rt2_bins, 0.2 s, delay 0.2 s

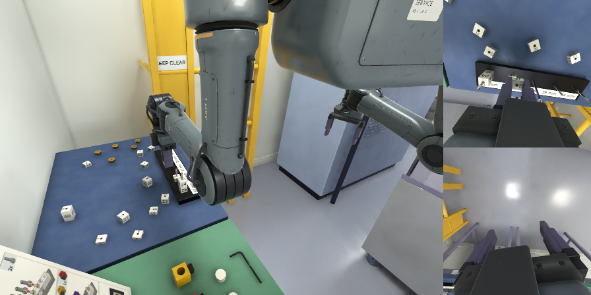R 300 -341 160, 0 0 -100, -87 -50 0, 94. L 360 342 105, 0 0 -100, 98 19 0, 23. Base. Camera -308 348 538, 83 -26 -50, -28 -96 3

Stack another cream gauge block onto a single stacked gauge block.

0 128 128 128 128 128 128 0 127 124 123 128 128 128 255 128 128 128
